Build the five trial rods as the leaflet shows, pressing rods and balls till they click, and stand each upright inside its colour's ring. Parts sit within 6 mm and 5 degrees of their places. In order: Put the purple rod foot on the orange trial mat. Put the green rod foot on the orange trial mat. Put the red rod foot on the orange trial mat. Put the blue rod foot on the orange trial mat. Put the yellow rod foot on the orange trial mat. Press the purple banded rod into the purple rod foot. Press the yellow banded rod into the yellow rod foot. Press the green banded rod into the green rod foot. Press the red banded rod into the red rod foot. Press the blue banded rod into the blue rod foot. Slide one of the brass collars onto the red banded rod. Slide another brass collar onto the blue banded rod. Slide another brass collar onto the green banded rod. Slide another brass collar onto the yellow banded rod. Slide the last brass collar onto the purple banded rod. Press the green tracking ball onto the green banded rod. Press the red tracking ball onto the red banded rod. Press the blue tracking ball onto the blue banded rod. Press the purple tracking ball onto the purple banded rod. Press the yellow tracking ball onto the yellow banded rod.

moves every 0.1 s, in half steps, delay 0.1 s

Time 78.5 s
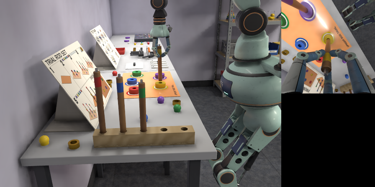C520 R519564558500600500534500406013t500483644i511506644m488507644e579440543

R500518500
R500514500
R500508500
hold
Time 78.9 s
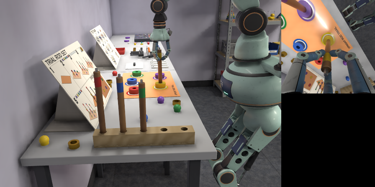C520 R519567558500600500534500406013t500483644i511506644m488507644e576441543

R500500500
hold
R500502500
R500508500
R500516500
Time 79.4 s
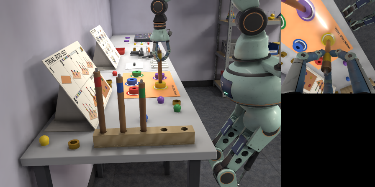C520 R519568558500600500534500406013t500483644i511506644m488507644e576441544

R500518500
R500516500
R500514500
Ri474485480m526485481
